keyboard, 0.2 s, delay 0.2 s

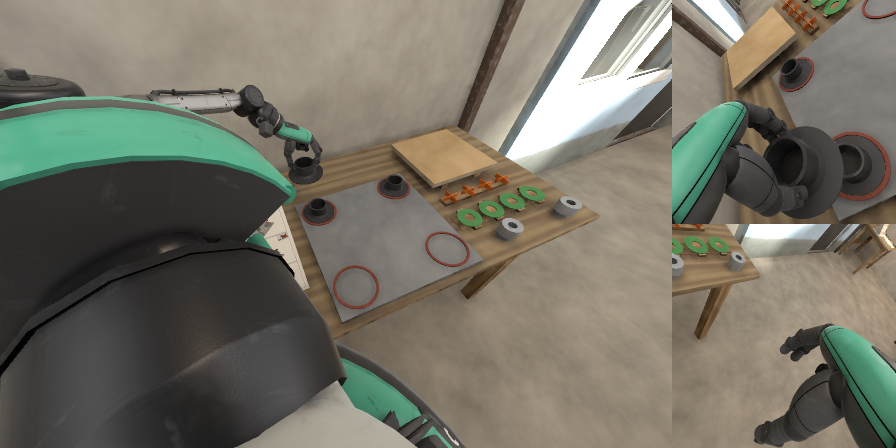R 562 262 -8, 0 100 0, 67 0 75, 84, tips 15 -3 125, 24 96 126, 6 97 125, -10 40 66, -21 40 59. L -115 403 577, 0 100 0, -93 0 -36, 51, tips 15 -12 124, 24 -78 125, 6 -79 125, -10 -42 56, -22 -41 51. Base. Head 52 48. Camera 587, -4 77 64, 100 5 0

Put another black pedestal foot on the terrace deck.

L> d35 f4 s11 e4 x15
